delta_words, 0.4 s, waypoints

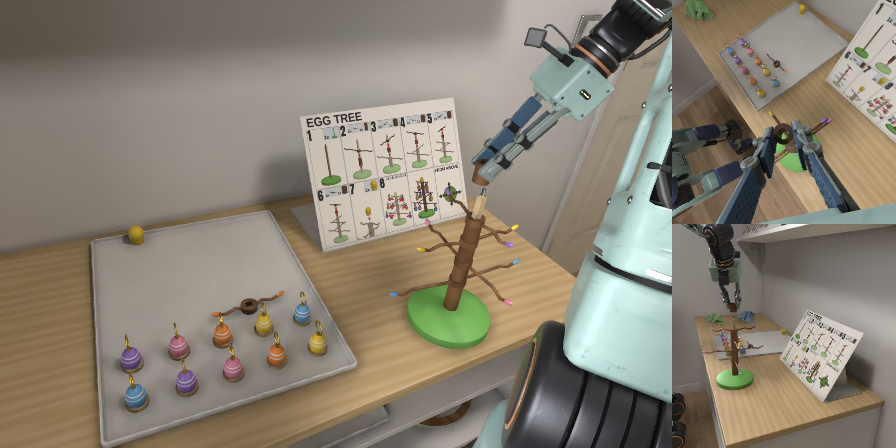R 263 324 662, -54 84 -2, -3 1 100, 25. Base. Camera 1424, 4 57 82, 100 -7 0

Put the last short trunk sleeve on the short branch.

R right 10 up 1 away 3 cw 1 close 12 B500500500
